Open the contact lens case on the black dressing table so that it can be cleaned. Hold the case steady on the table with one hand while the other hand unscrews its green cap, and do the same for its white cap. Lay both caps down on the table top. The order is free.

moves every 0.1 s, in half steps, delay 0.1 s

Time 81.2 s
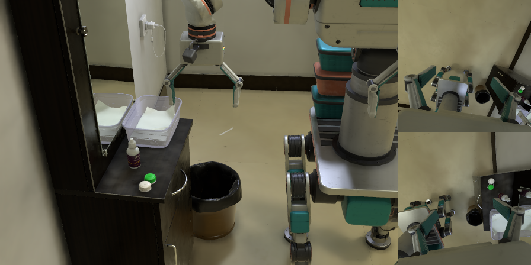C532 R499646521500600500401500512144e491521581 L599619456500600500401500512144e682554470

hold
Le500510496
Le501528489
Le499542484
Le500552482
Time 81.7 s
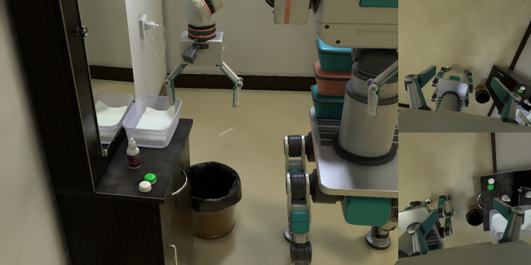C532 R499646521500600500401500512144e492521581 L599619456500600500401500512144e682558468

R494504499500504500460 L491510500500502504460e498558481
R478514500500512500460e480518503 L472534501500504513460e501570480
R460528499500522500460e461538509 L449564503501506523460e502588479
R443540497500532500460e448554514 L426590504500508534460e505612478
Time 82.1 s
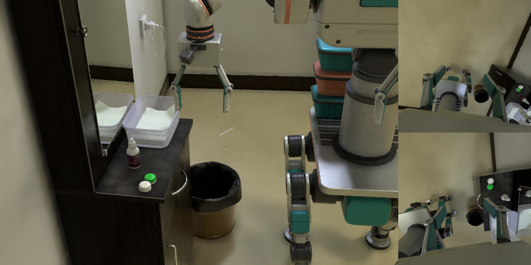C532 R496648521500600500402500518104e489524581 L595623456494600500401494514092e682569465

R432546496500540500460e453550503 L410606508501510541460
R428550496500542500460e463540490 L406614512501510546465
R425550497500544500463e472530481 L403614517501508550500
R424550499501544503500e474528477 L402614524502506553500
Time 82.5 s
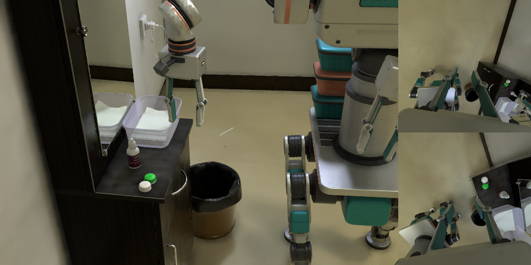C532 R485656520501600500408501540047e482531581 L580642457471596502406471519042e683591463

R424550499501544503500e474528475 L402614528504502554500
R425550497501542503500e474530475 L404612533504500554500
R425550497499542502500e474532475 L405610541503498556500
R425552497500544500500 L405608548503496556500
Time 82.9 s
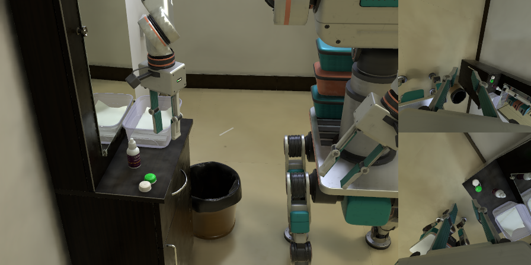C532 R472664520500600500421500561044e477537577 L564660462444583504419445519042e684618467

R427554498499546502500 L407606553504492558500
R431558498499548502500 L409604559505490559500
R439560500499544502500 L412604565504486561500
R451558499499530502500 L418600572504482561500e492666647
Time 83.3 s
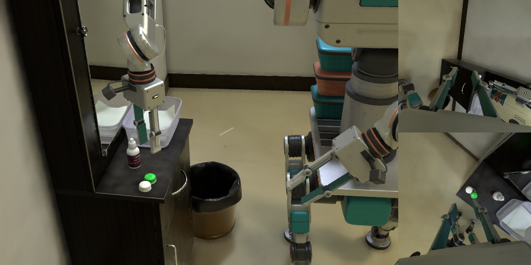C532 R461673519500600500440500580044e472544573 L549678471421561503440421514042e684645482

R464556499500516500500 L421598578504480561500e484652665
R476556499 L428594587506476562500e475628670
R485556499 L432588591504474561500e468596652
R491558500 L443580592505470556500e462564622
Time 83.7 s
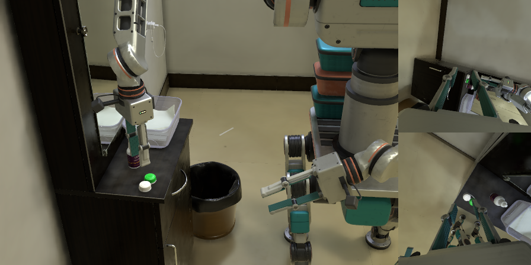C532 R456683519501600500446500584044e468552570 L536694485405531495469405505042e680666507

R497554501 L455572587503470551500e450538596
R500548500499500502500 L465560581503474547500e443520576
R500540500 L473548565503478538500
R500526500 L485530542501484523500
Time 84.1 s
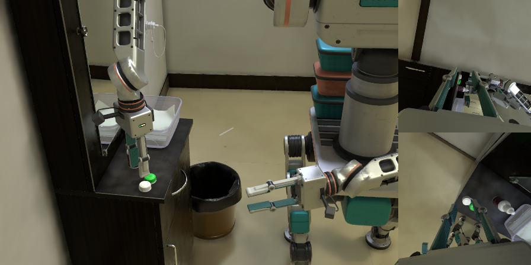C532 R456691519500600500446500584044e466558569 L529704498402505480495400500042e671671521

hold
L498504508
hold
hold
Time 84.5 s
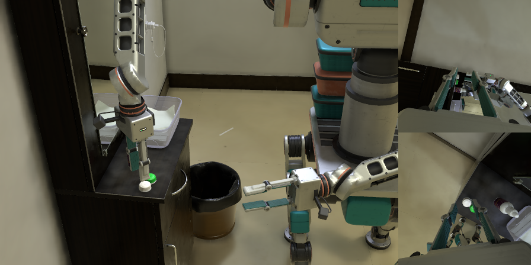C532 R455693519500600500446500584044e465559569 L528706501403500477500400500042e668671524

R502502501
R503514504
R503528506
R503542511
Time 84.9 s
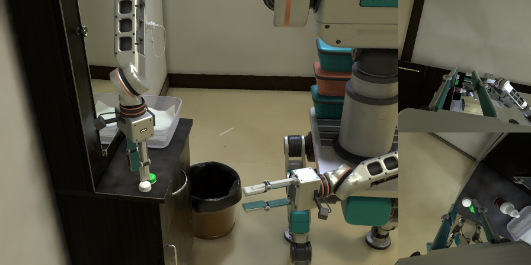C532 R456695520500600500446500584044e465561568 L528706501403500477500400500042e668671524

R503550511
R503548511
R501540507
R501530503
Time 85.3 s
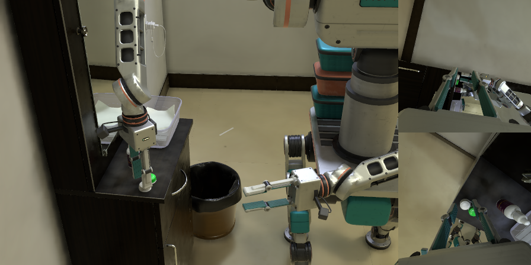C532 R456702521500600500446500584044e463567569 L528706501403500477500400500042e668672524

R502522501
R500514500
R500508500
hold
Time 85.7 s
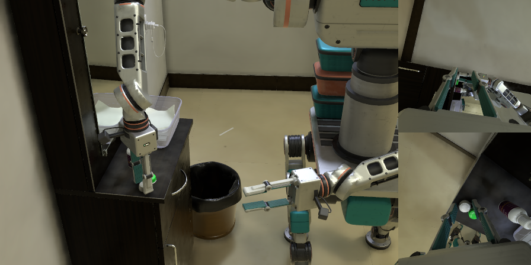C532 R456705521500600500446500584044e462570569 L528706501403500477500400500042e668671524

R500500500500500500476
R500500500
hold
hold
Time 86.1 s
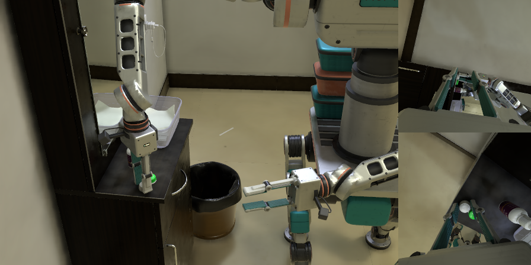C532 R456705521500600500446500584032e462570569 L528706501403500477500400500042e668671524

hold
hold
hold
hold
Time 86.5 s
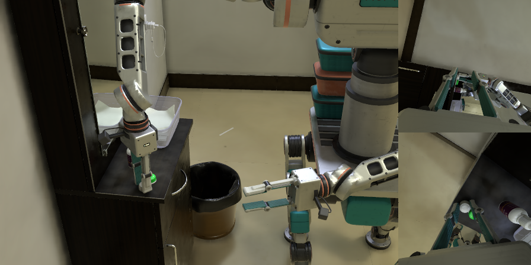C532 R456705521500600500446500584031e462570569 L528706501403500477500400500042e668671524

R500492500
R506486497
R528482485
R556484470
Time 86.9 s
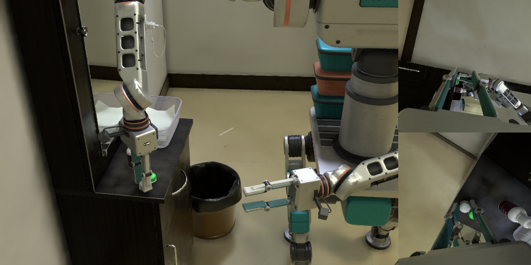C532 R458704521500600500446500584031e463569568 L528706501403500477500400500042e668671524

R585488454500506500500
R603492445500514500500
R600496446500518500500
R590498452501518498500
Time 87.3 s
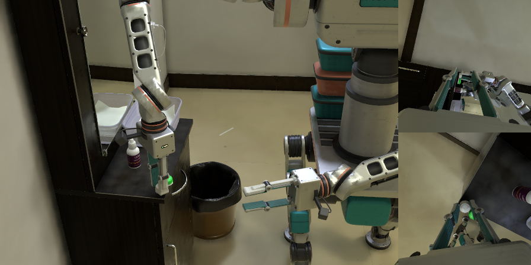C532 R473702513500600500451499587031e462572566 L528706501403500477500400500042e668671524

R581500456499516497500e489578512
R570498460498516499500e492564503 Le497498496
R564498463497516501500e501524467
R561498464497514501500e507484429 Le500496496
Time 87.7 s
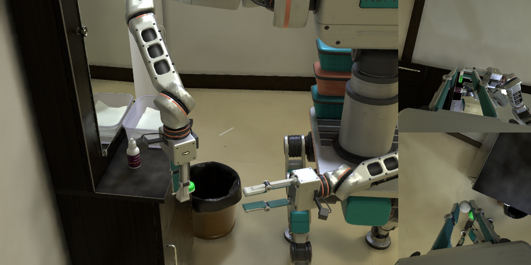C532 R485702506500600500459500591031e461581565 L528706501403500477500400500042e669672524

R564502468498514499500e515472415
R572502461499514497500e523464395
R591500450499520497500e536466374
R606502447499522497500
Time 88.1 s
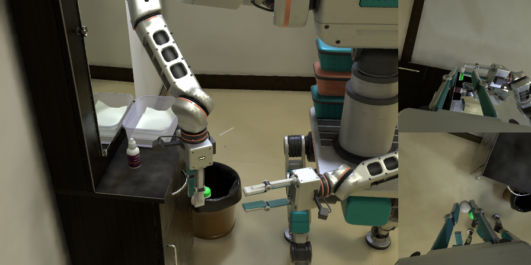C532 R496702500499600500467500594031e464575548 L528706501403500477500400500042e668671524

R607500454499518497500
R594502470499512497500
R576500483
R561500491
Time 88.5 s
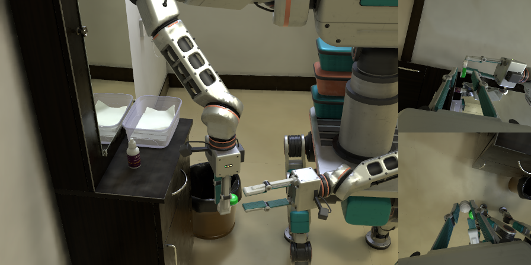C532 R512702494500600500476500597031e471573530 L528706501403500477500400500042e668671524

R548500498 L500500500
R536500501
R522500500
hold
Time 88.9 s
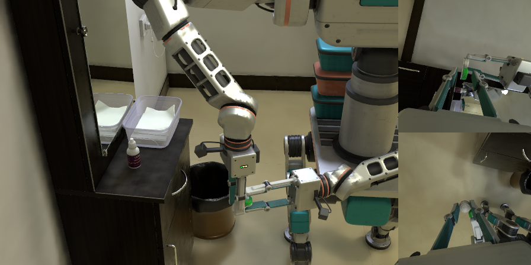C532 R519702493500600500476500597031e474573525 L528706501403500477500400500042e668671524

hold
hold
hold
L500500500500500500467
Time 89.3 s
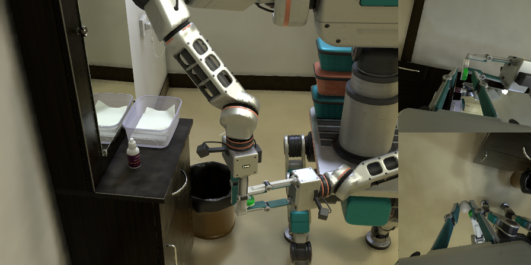C532 R520702493501600500476500597031e474573525 L528706501403500477500400500042e668671524

hold
hold
hold
hold
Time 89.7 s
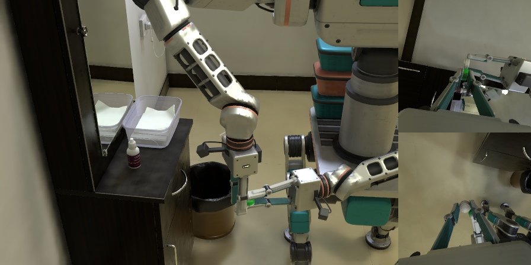C532 R520702493501600500476501597031e474572525 L528706501403500477500400500015e668671524

hold
hold
hold
hold
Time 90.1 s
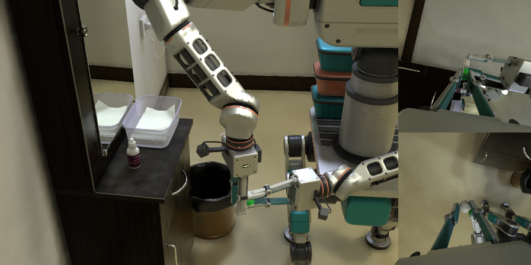C532 R520702493501600500476501597031e474572525 L528706501403500477500400500015e668671524

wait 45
R500500500502486501500 L500500500499500502485
R501500498501466503500
R501500498501428503500e505498491
R501500498500392500500
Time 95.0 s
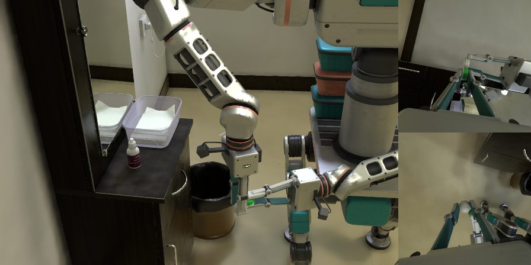C532 R520702493500600500468500595031e475572524 L528706501403500475500400499015e667671526

R501500498500368500500 L502498501498506499500
R504500497500360500500
R504500497501360503500e515486481
R504502497501370503515
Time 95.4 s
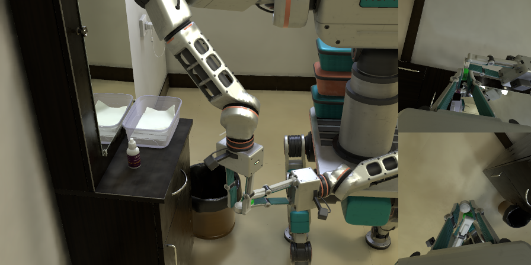C532 R520702493501600500413501549031e476570522 L528706501403500477500400500015e668671523

R501502498499406502508
R500502500500448500500
hold
hold
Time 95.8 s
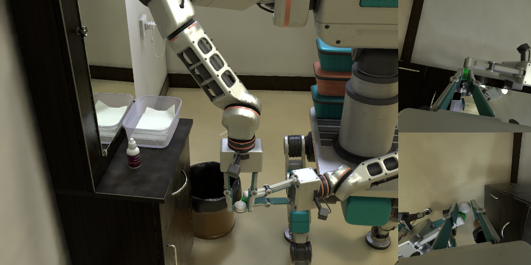C532 R520702492500600500400500502039e477570521 L528706501403500477500400500015e668671523

hold
L500502500
hold
hold
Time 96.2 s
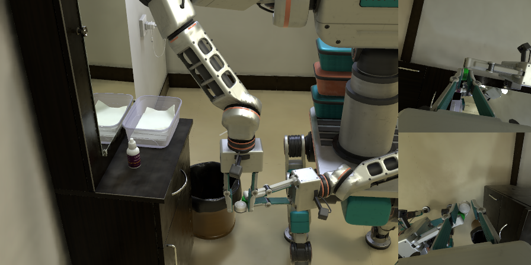C532 R521702492500600500400500500039e478570521 L528706501403500477500400500015e668671523

hold
hold
hold
hold
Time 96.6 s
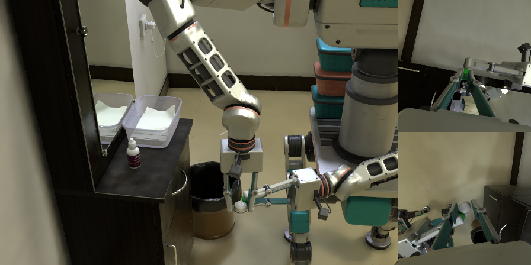C532 R521702492500600500400500500039e478570521 L528706501403500477500400500015e668671523

hold
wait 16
R498500499500536500500
R498500499500574500500e494510508
R497500501500602500500
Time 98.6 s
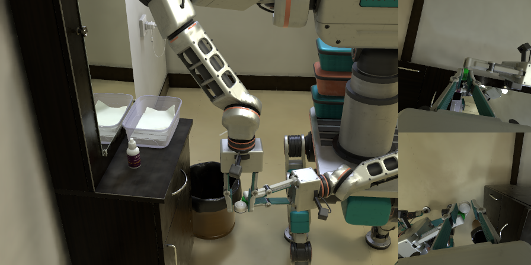C532 R520702492500600500401500510039e477570521 L528706501403500477500400500015e668671523

R497500501500612500500
R496500503500614500500 L500500500
R496500503500614500500e488510514
R498500504500614500500
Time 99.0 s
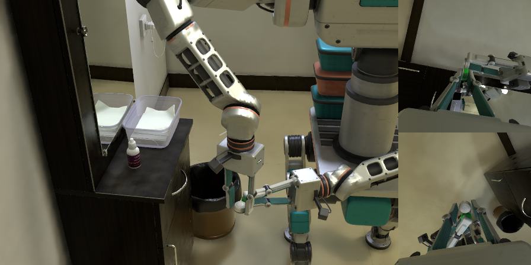C532 R520702493500600500426500567039e476571523 L528706501403500477500400500015e668671523

R498500504500608500500
R499498502500578500500
R499500502500544500500
hold
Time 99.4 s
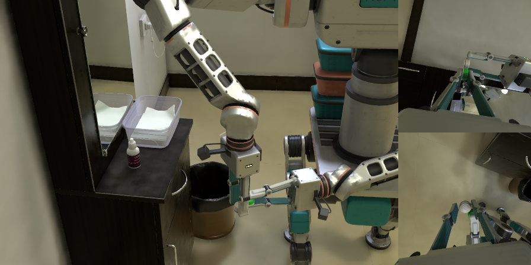C532 R520702493500600500472500596039e475572525 L528706501403500477500400500015e668671523

R500500500500504500489
R500500500
hold
hold
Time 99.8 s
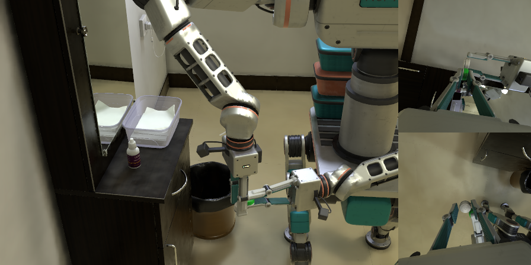C532 R520702493500600500476500597032e475572525 L528706501403500477500400500015e668671523

R500500500500494500500
R501500498500464500500e500502500
R502500496500428500500
R502500496500402500500
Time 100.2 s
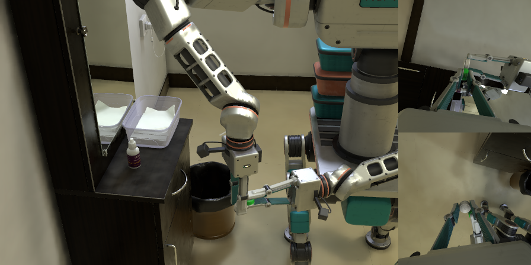C532 R520702493500600500466500594031e475572524 L528706501403500477500400500015e668671524

R502500496500390500500
R504500497499386502500
R504500497499384502500e507494490
R504500497500384500500
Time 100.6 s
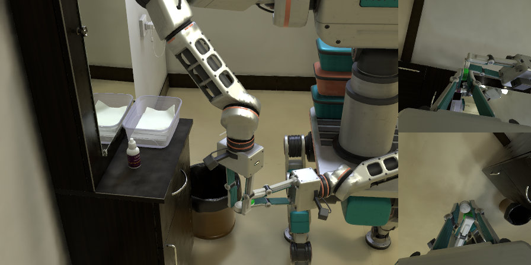C532 R520702493500600500417500556031e476571522 L528706501403500477500400500015e668671523

R503500499500392500515
R502500501500422500508
hold
hold
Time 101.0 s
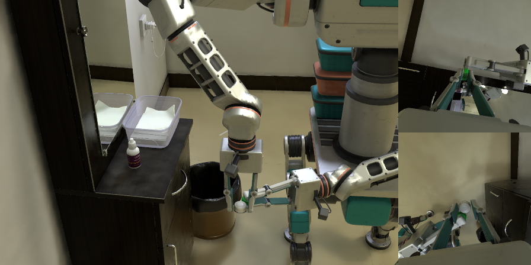C532 R521702492500600500400500504047e478570521 L528706501403500477500400500015e668671523

hold
R501500498500498500500
R501500498500506500500
R498500499500536500500
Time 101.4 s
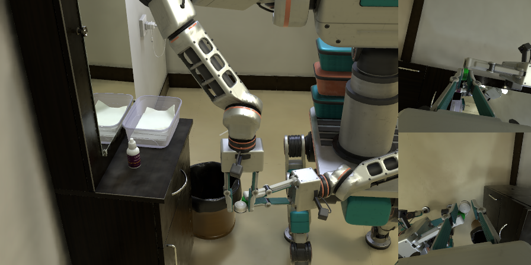C532 R521702492500600500400500500040e478570521 L528706501403500477500400500015e668671523

R497500501500572500500
R495500502500598500500e488510514
R496500503500610500500
R496500503500614500500
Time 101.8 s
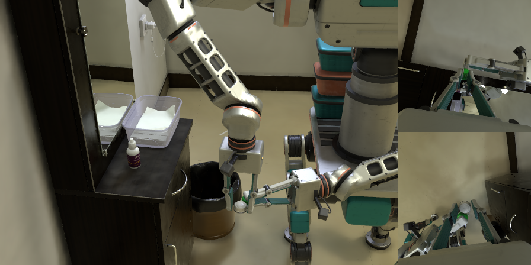C532 R520702492500600500408500539040e476571522 L528706501403500477500400500015e668671523

R497500501498616499500
R499500502500616500500e488510514
R498500504500610500500
R498500504500578500500
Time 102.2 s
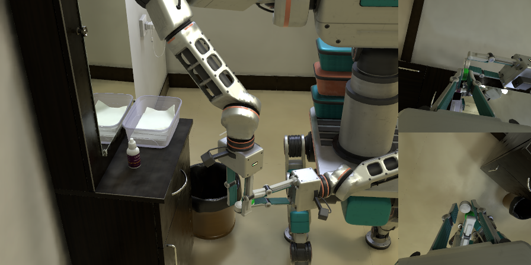C532 R520702493500600500452500587040e475572524 L528706501403500477500400500015e668671523

hold
R500500500500516500500
R500500500500504500489
hold
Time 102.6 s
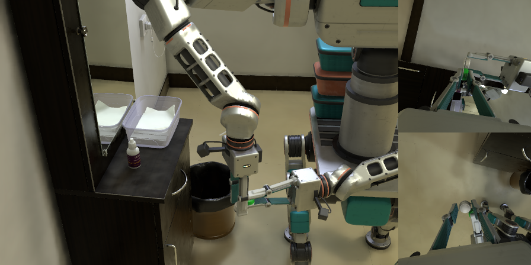C532 R520702493500600500476500597040e474573525 L528706501403500477500400500015e668671523

hold
hold
R501500498500494500500
R501500498500464500500
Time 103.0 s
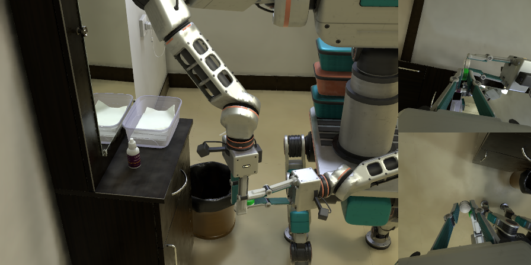C532 R520702493500600500476500597032e474573525 L528706501403500477500400500015e668671523

R502500496500428500496
R502500496500402500500
R502500496500390500500e507494490
R504500497500386500500
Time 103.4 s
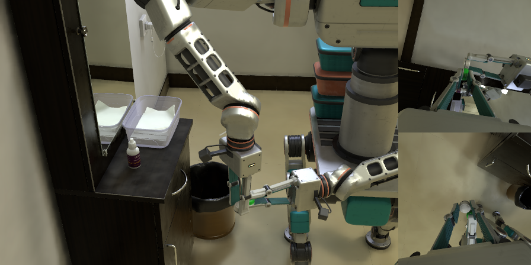C532 R520702493500600500440500580032e476571523 L528706501403500477500400500015e668671524

R504500497500384500500
R504500497500384500500
R503500499500390500514e506492492
R502500501500422500507
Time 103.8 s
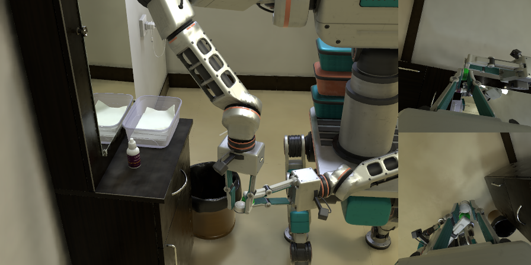C532 R521702492500600500404500526032e477570521 L528706501403500477500400500015e668671524

R500500500
R500500500500484500500
hold
hold
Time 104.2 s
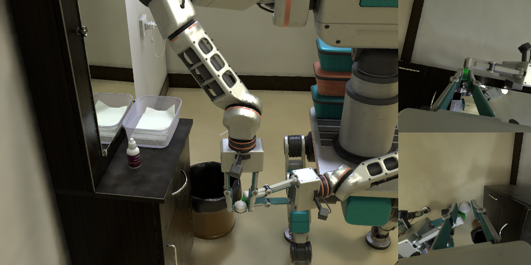C532 R521702492500600500400500500039e478570521 L528706501403500477500400500015e668671523

R500500500500506500500
R500500500498538499500
R498500499498572499500
R497500501500598500500
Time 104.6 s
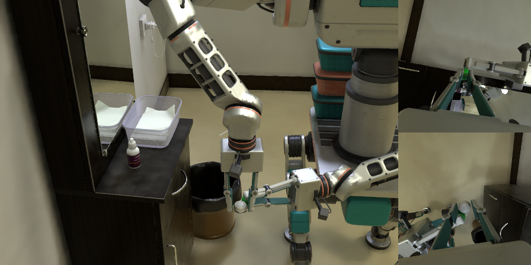C532 R521702492500600500401500511039e477570521 L528706501403500477500400500015e668671523

R496500503500610500500e489510512
R496500503500614500500
R496500503500616500500
R497500501500616500500
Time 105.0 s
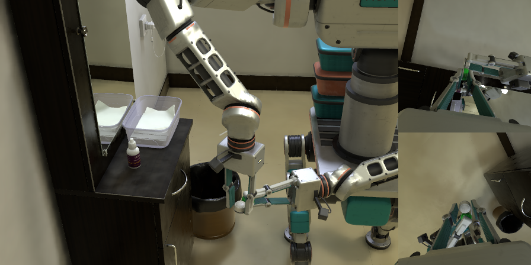C532 R520702493500600500426500567039e476571523 L528706501403500477500400500015e668671523

R499500502500610500500e492510512
R498500504500578500500
hold
R499502502500516500500
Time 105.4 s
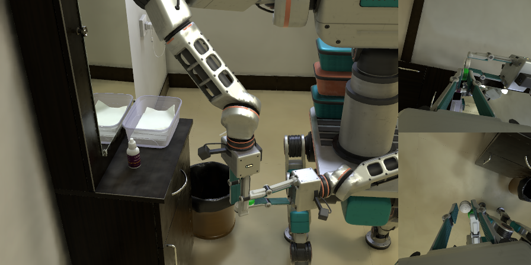C532 R520702493500600500472500596039e474572525 L528706501403500477500400500015e668671523

R500500500500504500489
hold
hold
hold
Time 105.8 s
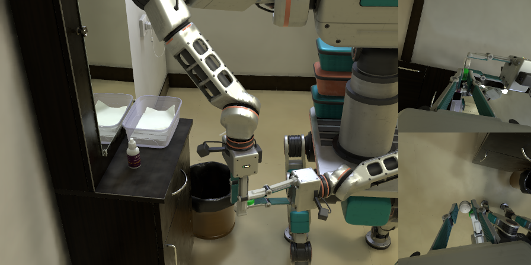C532 R520702493500600500476500597033e474573525 L528706501403500477500400500015e668671523

hold
hold
R501500498500494500500
R501500498500464500500
